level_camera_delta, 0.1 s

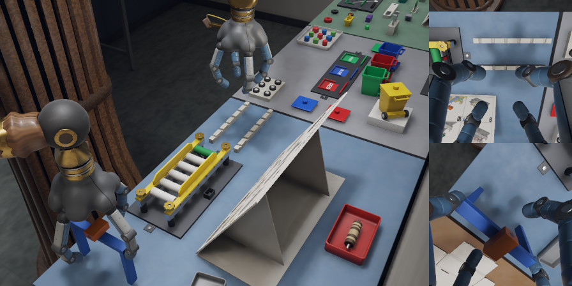R -256 699 565, 0 100 1, 85 0 -53, 146, tips 0 -83 179, 58 0 178, 0 83 179, -59 0 178. L 58 630 1044, 0 100 0, -22 0 98, 70, tips 0 45 179, 44 0 179, 0 -44 178, -44 0 179. Base. Camera 827, -2 63 77, 100 3 0

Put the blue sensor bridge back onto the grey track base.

R529494544499500500485t500509500i510500501m501486500r490500501 L500500500500500500499t500499500i499500500m500500500r500500500 B500500500
